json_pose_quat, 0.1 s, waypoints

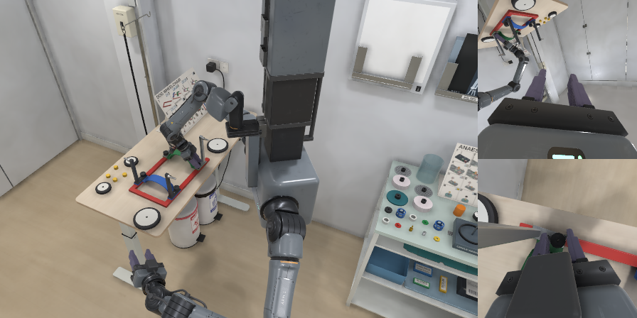R 299 -548 935, -49 10 -87, 20 98 0, 37. L 515 200 1219, 37 -92 -16, 85 26 45, 44. Base. Camera 284 913 2228, -11 -74 -66, -99 15 -1
{"right": {"position": [0.299, -0.548, 0.935], "rotation": [0.258, -0.098, -0.961, -0.028], "gripper": 0.037}, "left": {"position": [0.515, 0.200, 1.219], "rotation": [0.607, 0.564, 0.513, -0.226], "gripper": 0.044}, "base": [0.000, 0.000, 0.000]}

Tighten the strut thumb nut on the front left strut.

{"right": {"position": [0.300, -0.548, 0.936], "rotation": [0.258, 0.113, -0.959, 0.028]}, "left": {"position": [0.515, 0.200, 1.220], "rotation": [0.605, 0.564, 0.514, -0.227]}, "base": [0.000, 0.000, -0.001]}
